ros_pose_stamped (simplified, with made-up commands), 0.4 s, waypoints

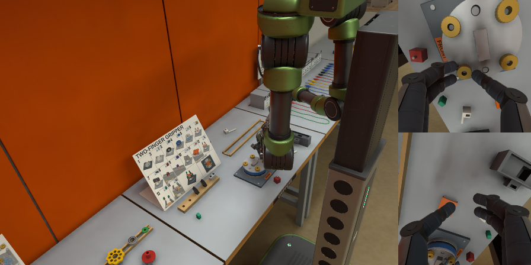R 362 -320 921, 0 0 -100, -86 -51 0, 27, tips 0 -23 146, 12 21 146, -12 22 146. L 304 -88 882, -1 0 -100, 94 -33 -1, 21, tips 0 19 145, 12 -19 146, -12 -19 147. Base. Camera -292 983 1883, 57 -60 -56, -76 -64 -10
right_pose: {position: {x: 0.3623, y: -0.3198, z: 0.9214}, orientation: {x: -0.868, y: 0.497, z: 0.000, w: 0.001}}
right_gripper: {position: 0.0272}
right_thumb: {thumb_x: 0.0000, thumb_y: -0.0229, thumb_z: 0.1457}
right_index: {index_x: 0.0115, index_y: 0.0213, index_z: 0.1464}
right_middle: {middle_x: -0.0115, middle_y: 0.0215, middle_z: 0.1463}
left_pose: {position: {x: 0.3045, y: -0.0880, z: 0.8821}, orientation: {x: -0.816, y: -0.578, z: 0.004, w: 0.005}}
left_gripper: {position: 0.0213}
left_thumb: {thumb_x: 0.0000, thumb_y: 0.0192, thumb_z: 0.1448}
left_index: {index_x: 0.0115, index_y: -0.0192, index_z: 0.1462}
left_middle: {middle_x: -0.0115, middle_y: -0.0191, middle_z: 0.1466}
base: {forward: 0.0000, left: 0.0000, turn_left: 0.000}

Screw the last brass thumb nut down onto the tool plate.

right_pose: {position: {x: 0.3624, y: -0.3202, z: 0.9212}, orientation: {x: -0.868, y: 0.497, z: 0.000, w: 0.001}}
right_gripper: {position: 0.0269}
right_thumb: {thumb_x: 0.0000, thumb_y: -0.0222, thumb_z: 0.1456}
right_index: {index_x: 0.0115, index_y: 0.0211, index_z: 0.1467}
right_middle: {middle_x: -0.0115, middle_y: 0.0213, middle_z: 0.1462}
left_pose: {position: {x: 0.3056, y: -0.0880, z: 0.8834}, orientation: {x: -0.412, y: -0.911, z: 0.000, w: 0.002}}
left_gripper: {position: 0.0265}
left_thumb: {thumb_x: 0.0000, thumb_y: 0.0219, thumb_z: 0.1450}
left_index: {index_x: 0.0115, index_y: -0.0213, index_z: 0.1463}
left_middle: {middle_x: -0.0115, middle_y: -0.0216, middle_z: 0.1469}
